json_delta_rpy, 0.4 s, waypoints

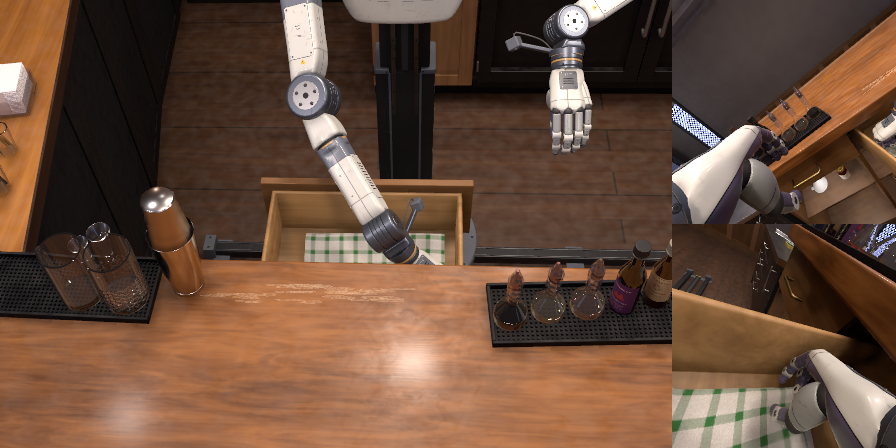R 603 81 872, -12 6 -99, 49 87 0, 17, tips 15 27 125, 21 73 125, 6 44 74, -10 40 66, -21 39 59. L 463 310 1203, 34 1 -94, -94 -1 -34, 52, tips 15 -13 124, 21 -81 125, 4 -81 126, -13 -81 122, -28 -82 109. Base. Camera 1639 40 2453, -61 -10 -79, -7 100 -7

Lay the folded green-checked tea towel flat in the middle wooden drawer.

{"right": {"position": {"x": -2.4, "y": 1.3, "z": -12.9}, "rotation": {"roll": -0.1, "pitch": 0.1, "yaw": 0.0}, "grip": 0.19, "thumb": {"thumb_x": 0.0, "thumb_y": 0.1, "thumb_z": 0.0}, "index": {"index_x": 0.5, "index_y": 3.9, "index_z": 0.5}, "middle": {"middle_x": 0.0, "middle_y": 0.0, "middle_z": 0.7}, "ring": {"ring_x": -0.1, "ring_y": -0.7, "ring_z": 0.6}, "little": {"little_x": 0.1, "little_y": -0.3, "little_z": 1.2}}, "left": {"position": {"x": 0.1, "y": 0.1, "z": -0.9}, "thumb": {"thumb_x": -0.2, "thumb_y": 0.6, "thumb_z": -0.1}, "index": {"index_x": 0.0, "index_y": -0.3, "index_z": -0.2}, "ring": {"ring_x": 0.1, "ring_y": 0.5, "ring_z": 0.0}, "little": {"little_x": -0.2, "little_y": 0.5, "little_z": 0.0}}, "base": {"forward": 0.0, "left": 0.1, "turn_left": 0.0}}
